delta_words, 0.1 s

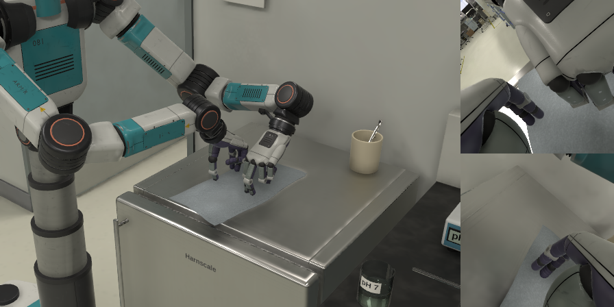R -2 732 1367, -1 100 0, 67 1 74, 56, tips 15 12 122, 24 83 123, 6 83 123, -9 32 78, -19 32 70. L 80 727 1291, 1 100 0, 67 -1 74, 52, tips 15 -14 122, 23 -81 123, 6 -81 123, -9 -32 78, -18 -32 70. Camera 758, 1 45 89, 100 -1 0

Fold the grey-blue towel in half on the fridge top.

R left 1 up 1 near 2 open 1t500499501i500500500m500500500r500500500l500500500 L left 1 near 2 tipaway 0t500500500i500501500m500500500r500500499l501500500
